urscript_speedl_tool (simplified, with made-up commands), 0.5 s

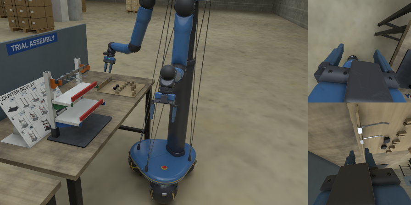R -379 680 2065, -16 88 -44, 97 5 -25, 32. L 66 574 1050, -8 94 -34, -99 -3 17, 94. Base. Camera 1537, 2 42 91, 100 -4 0

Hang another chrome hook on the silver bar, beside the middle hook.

right: speedl(in_tool([0.019, 0.020, 0.072, 0.00, -0.02, 0.02]), a=5)
right: rq_move(168)
left: speedl(in_tool([0.000, 0.000, 0.000, 0.00, 0.00, 0.00]), a=5)
left: rq_move(0)
set_base([0.000, 0.000, 0.000])
